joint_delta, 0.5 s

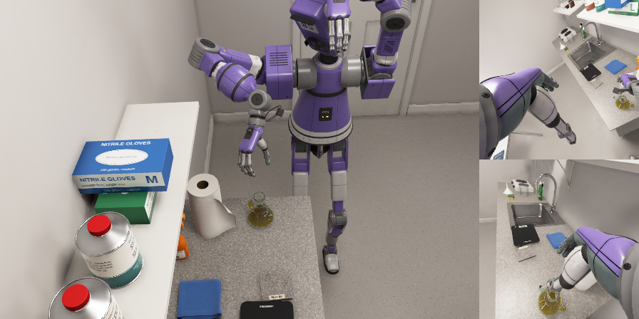R joints -7 120 23 134 67 -62 119, 429 -267 295, 28 26 -93, 74 -67 4, 60, tips 15 9 124, 21 84 125, 4 84 125, -12 85 122. L joints 167 4 -80 56 -71 115 -121, 289 -35 683, 0 0 -100, -100 0 0, 96, tips 15 12 123, 21 -106 124, 4 -106 125, -13 -107 122. Torso joints 527. Camera 1507 -228 1342, -73 -7 -68, -3 100 -7

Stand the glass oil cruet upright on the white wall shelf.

R346419441555226462738501t500500500i500500500m500500500r500500500 L500501500501500500500500
